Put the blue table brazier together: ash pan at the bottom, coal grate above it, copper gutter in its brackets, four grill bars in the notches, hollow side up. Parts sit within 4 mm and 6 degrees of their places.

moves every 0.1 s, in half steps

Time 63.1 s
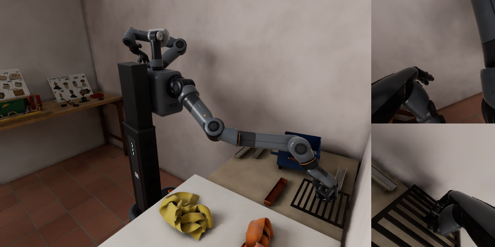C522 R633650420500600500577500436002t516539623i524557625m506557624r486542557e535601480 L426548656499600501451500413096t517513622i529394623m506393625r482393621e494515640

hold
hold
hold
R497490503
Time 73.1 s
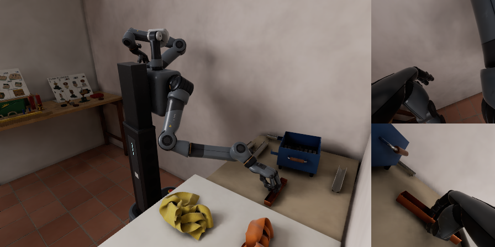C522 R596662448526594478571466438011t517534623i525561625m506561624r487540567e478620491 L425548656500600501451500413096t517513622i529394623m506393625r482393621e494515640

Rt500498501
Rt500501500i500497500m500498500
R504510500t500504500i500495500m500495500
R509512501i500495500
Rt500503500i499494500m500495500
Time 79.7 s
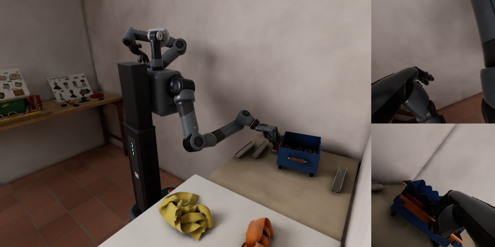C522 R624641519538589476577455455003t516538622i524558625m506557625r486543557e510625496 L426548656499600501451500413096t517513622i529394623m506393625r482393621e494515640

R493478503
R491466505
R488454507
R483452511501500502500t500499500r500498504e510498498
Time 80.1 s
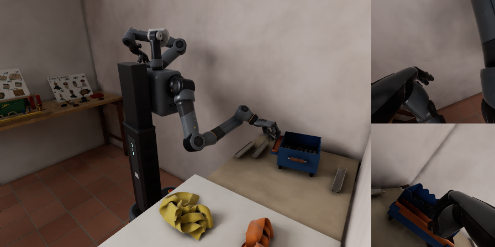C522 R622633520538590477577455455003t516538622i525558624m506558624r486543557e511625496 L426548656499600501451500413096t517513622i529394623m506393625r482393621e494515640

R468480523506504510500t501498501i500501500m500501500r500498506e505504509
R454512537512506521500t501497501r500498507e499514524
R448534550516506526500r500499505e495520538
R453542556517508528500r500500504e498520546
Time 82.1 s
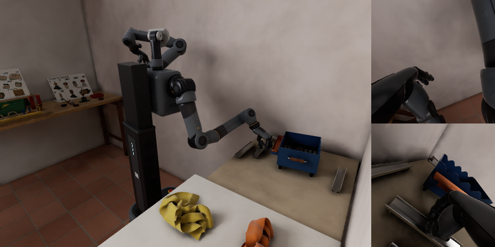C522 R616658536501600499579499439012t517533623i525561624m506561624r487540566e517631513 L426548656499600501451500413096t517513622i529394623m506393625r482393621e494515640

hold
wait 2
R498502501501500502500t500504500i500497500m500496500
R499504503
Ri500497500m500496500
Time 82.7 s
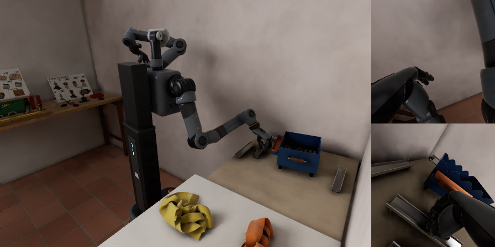C522 R616659536500600500579500439007t517535623i525559624m506558624r487540566e517631513 L426548656499600501451500413096t517513622i529394623m506393625r482393621e494515640

Rt500503500i500496500m500496500
Rt500503500m500496500
Ri500496500m500501500
Rt500498500i500496500
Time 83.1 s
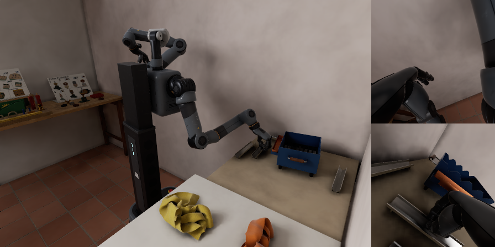C522 R616659536500600500579500439001t517538623i524556624m506555625r487540566e517631513 L426548656499600501451500413096t517513622i529394623m506393625r482393621e494515640

Rt500504499i500498500m500497499
Rt502517493i499492496m500490496r500500498
Rt504529486i499487493m500485492r500500497
R500498500t505531484i499485492m500485491
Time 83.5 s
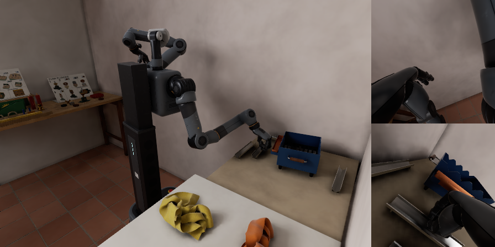C522 R616659536500600500579500439000t517540622i524554624m506554624r487540564e517631513 L426548656499600501451500413096t517513622i529394623m506393625r482393621e494515640

R500492500t505530485m500485492r500500497
R500476500r500500497
R500462500e511496496
R500450500r500500497e516494496
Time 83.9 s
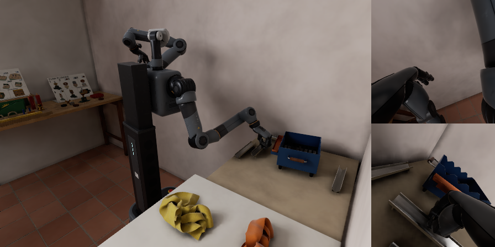C522 R616655536500600500579500439000t517540622i524554624m506553624r487540561e518630513 L426548656499600501451500413096t517513622i529394623m506393625r482393621e494515640

R500446500e517496500
R500464500
Rr500501498
hold
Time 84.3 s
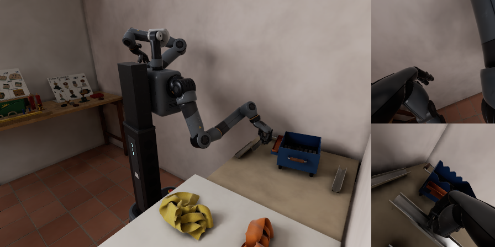C522 R616648536500600500579500439000t517540622i524554624m506553624r487541558e520630513 L426548656499600501451500413096t517513622i529394623m506393625r482393621e494515640

hold
R509464495500488500500r500501499
R515430490500474500500
R518420487500466500500
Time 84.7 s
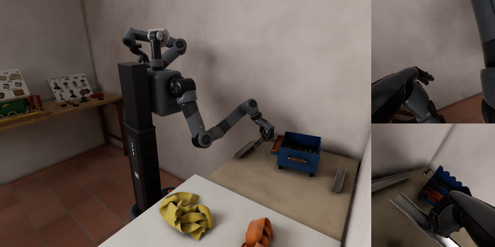C522 R618641535500600500584500446000t517540622i524554624m506553624r487542557e523629512 L426548656499600501451500413096t517513622i529394623m506393625r482393621e494515640

R517432487500464500500
R517442489502464499500
R515450490501464497500e516482470
R514456491499464498500
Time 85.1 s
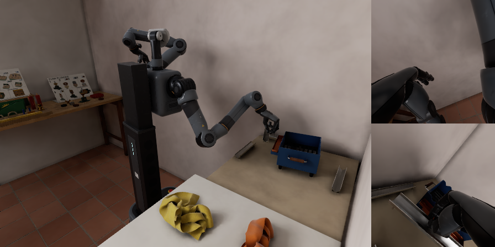C522 R621630533500600500595500468000t517540622i524554624m506553624r486542557e527625506 L426548656499600501451500413096t517513622i529394623m506393625r482393621e494515640

R513462489500464500500
R513468489500464500500
R514472491499464498500
R514476491499464498500
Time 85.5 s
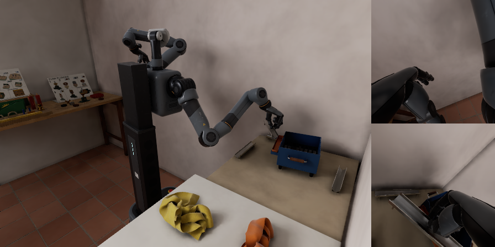C522 R624622531500600500600500494000t517540622i524554624m506553624r486542557e530622501 L426548656499600501451500413096t517513622i529394623m506393625r482393621e494515640

R513478489500464500500
R515478488502464499500
R518480487502464499500
R528484483500464500500
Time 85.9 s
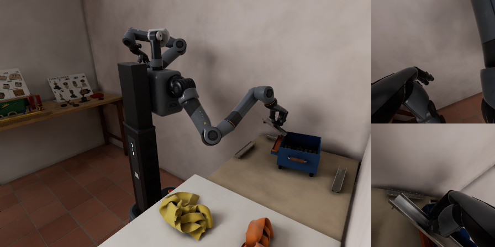C522 R628617528501600500597499525000t517540622i524554624m506553624r486542557e533618498 L426548656499600501451500413096t517513622i529394623m506393625r482393621e494515640

R536486478499464498500
R547490471501466497500
R556498468501466497500
R556504468499464498500
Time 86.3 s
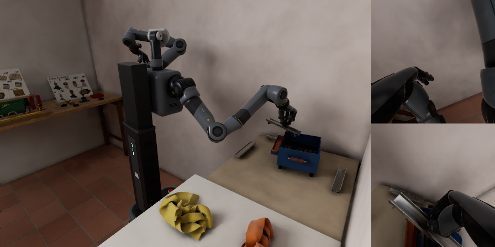C522 R636616524501600501588499547000t517540622i524554624m506553624r486542557e541611496 L426548656499600501451500413096t517513622i529394623m506393625r482393621e494515640

R551508470499464498500
R546510474499464498500
R542512475499464498500
R538514477499464498500
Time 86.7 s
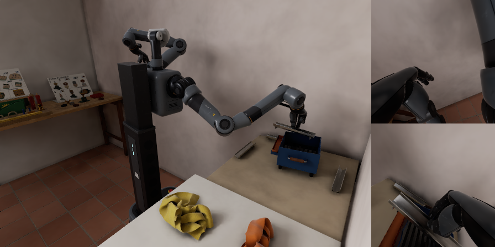C522 R648619517501600501570499572000t517540622i524554624m506553624r486542557e550602496 L426548656500600501451500413096t517513622i529394623m506393625r482393621e494515640

R535516480499464498500
R533518481499466498500
R530516482501468497500
R517510489502480499500t505529485i499485493m500485491r500501500
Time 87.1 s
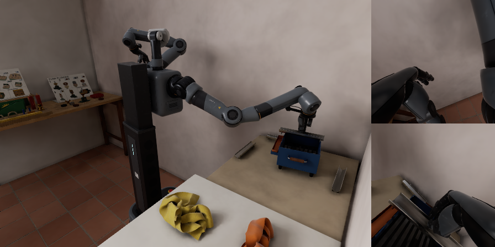C522 R655623512501600502549498587000t517540622i524554624m506553624r487542557e560592500 L426548656500600501451500413096t517513622i529394623m506393625r482393621e494515640

R505502496
hold
R497496499497500499500
hold
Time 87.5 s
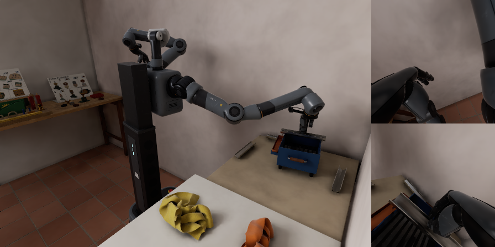C522 R656623512501600502546498589000t517540622i524554624m506553624r486543557e561590501 L426548656499600501451500413096t517513622i529394623m506393625r482393621e494515640

hold
R500508500500498500500
R499516498498496501500
R497520499
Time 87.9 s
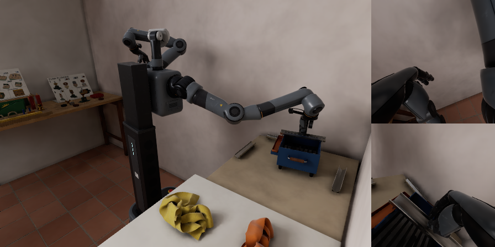C522 R656625512501600502545498589000t517540622i524554624m506553624r486543557e561590501 L426548656499600501451500413096t517513622i529394623m506393625r482393621e494515640

R497520499
R500522500
R500520500
R498514501
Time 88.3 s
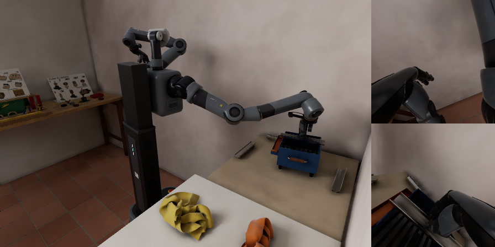C522 R656630511501600501544499590000t517540622i524554624m506553624r486543557e561591502 L426548656499600501451500413096t517513622i529394623m506393625r482393621e494515640

R498510501
hold
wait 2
R500502500t503522490i499489495m500488493
R500504500t501508498i500496499m500496498
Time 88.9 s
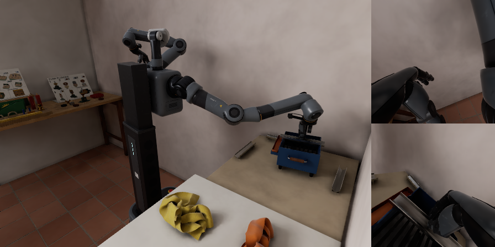C522 R656631511501600501544499590000t517540622i524554624m506553624r486543557e561592502 L426548656499600501451500413096t517513622i529394623m506393625r482393621e494515640

Rt500499500i500501500m500501500
R500502500t500499500i500501500m500501500
R500500500t500499500i500502500m500502500
R500494500t500498500i500502500m500502500
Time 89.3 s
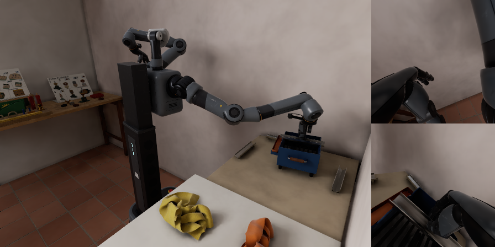C522 R656631511501600501544499590001t517538623i524556624m506555624r486543557e561592502 L426548656499600501451500413096t517513622i529394623m506393625r482393621e494515640

R500482500t500497500i500504500m500504500
R497470503500498500500t500497499i500502500m500503500
R481468512500486500500t500498500i500502500m500504500r500499503
R463472521500472500500t500498500i500502500r500498506
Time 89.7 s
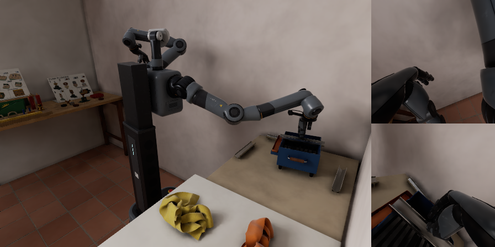C522 R655627512501600501543499590007t517535622i525559624m506558624r486543557e561591501 L426548656499600501451500413096t517513622i529394623m506393625r482393621e494515640

R454480524500464500500t500498501m500502501r500497507
R450488526500464500500r500498506
R447492529501464502500
R443496530501464502500m500501500r500500502
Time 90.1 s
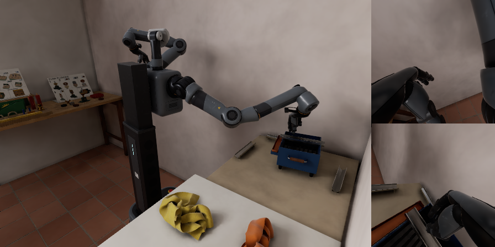C522 R644623518501600501516499599012t517533623i525561624m506561625r487540565e558594498 L426548656499600501451500413096t517513622i529394623m506393625r482393621e494515640

R439498532501462502500e478516483
R433500532500462500500r500500501e473508468
R423506534500462500500e464498450
R415514535501464502500e461490442
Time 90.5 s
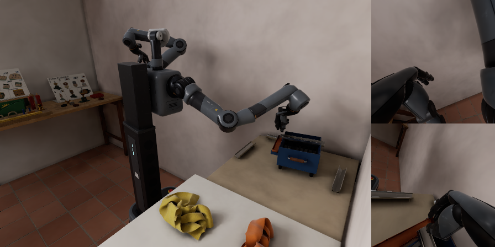C522 R632623524502600501492500600012t517532623i525561624m506561625r487540566e551596491 L426548656499600501451500413096t517513622i529394623m506393625r482393621e494515640

R413524535501464504500e462500457
R415530535501464502500e463504465
R419536533501462502500e466500468
R423538529501462502500e472502478
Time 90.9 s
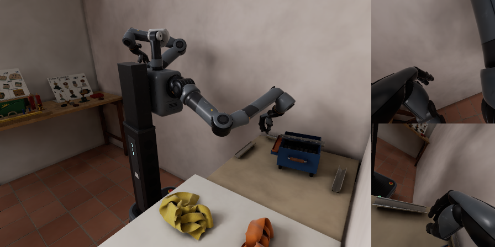C522 R612629532501600500462500593012t517532623i525561624m506562625r487540566e543596483 L426548656499600501451500413096t517513622i529394623m506393625r482393621e494515640

R426544526501464502500
R430548525501464502500
R433552526501464502500e483504489
R435554525500464500500e490490485
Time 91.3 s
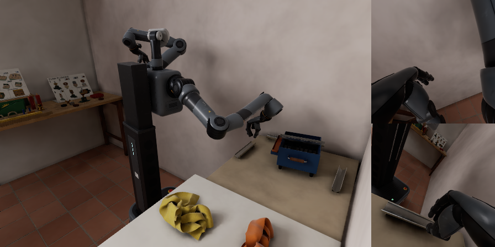C522 R597639538500600500439500579012t517532623i525561624m506562625r487540566e538598480 L426548656499600501451500413096t517513622i529394623m506393625r482393621e494515640

R442556522500468500500e492496490
R451552519501474502500
R474530510501486502500
R491510504
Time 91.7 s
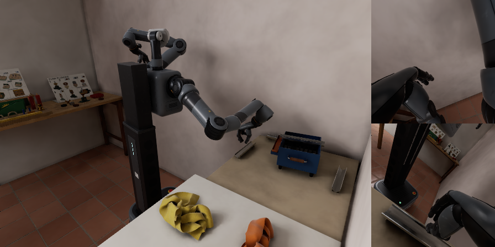C522 R587649542500600500425499566012t517532623i525561624m506562625r487540566e536599479 L426548656499600501451500413096t517513622i529394623m506393625r482393621e494515640

hold
hold
R503508497499500498500
R506518493499498498500
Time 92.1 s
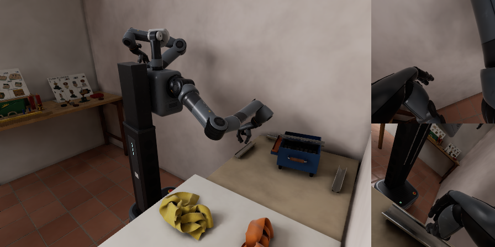C522 R587649542500600500425499566012t517532623i525561624m506562625r487540566e536599479 L426548656499600501451500413096t517513622i529394623m506393625r482393621e494515640

R504526494
R502530499
R500530500
R500526500
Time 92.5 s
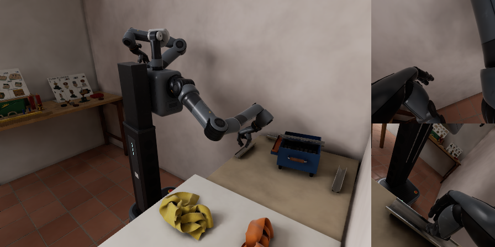C522 R588656541500600500424500565012t517532623i525561624m506562625r487540566e536600480 L426548656499600501451500413096t517513622i529394623m506393625r482393621e494515640

R500520500
R500512500
R500504500
hold
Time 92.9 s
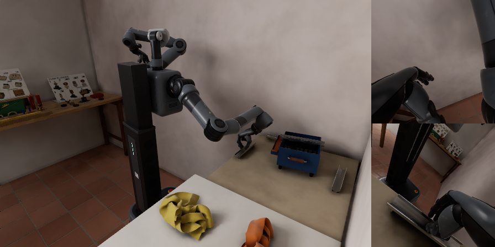C522 R588659541500600500424500565012t517532623i525561624m506562625r487540566e536601481 L426548656499600501451500413096t517513622i529394623m506393625r482393621e494515640

hold
R500502500t500505500i500497501m500495500
R498502501498500501500
R498502501t500505500i500496500m500495500
Rt500504500i499494500m500495500
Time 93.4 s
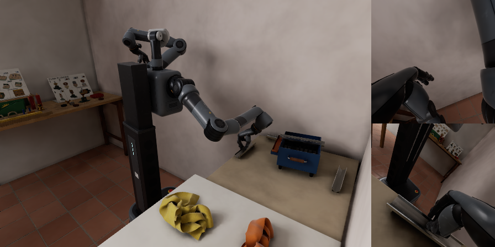C522 R588659541500600499424500565004t517537624i524558625m506557625r487540566e536601481 L426548656499600501451500413096t517513622i529394623m506393625r482393621e494515640

Rt500504500i499494500m500495500
Rt500501500i500497500m500499500
Rt502513495i500494497m500494496r500500499
Rt503525489i499489494m500488493r500500497
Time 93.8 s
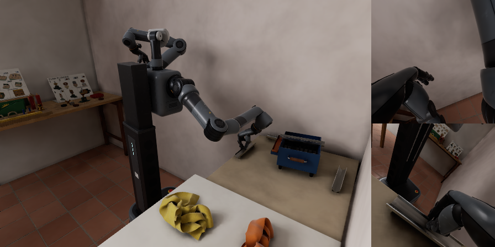C522 R588659541500600499424500565000t517539624i524555625m506555625r487540566e536601481 L426548656499600501451500413096t517513622i529394623m506393625r482393621e494515640

Rt505533483i499484492m500484491
Rt505531484m500485491r500500497
R500496500t505531484i499483492m500484491r500500497
R500490500r500500497
